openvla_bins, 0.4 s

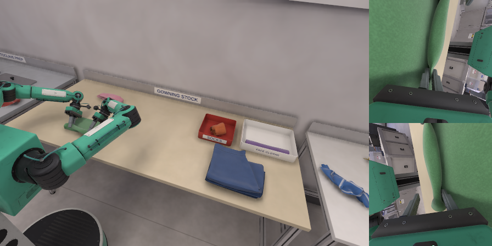R -586 55 1244, -48 86 -18, 12 27 96, 58. L -757 21 1298, -6 97 -25, -13 -26 -96, 8. Base. Camera 901, 7 -78 -62

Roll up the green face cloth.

132 119 138 152 134 123 149 128 128 128 128 128 128 14 128 128 128
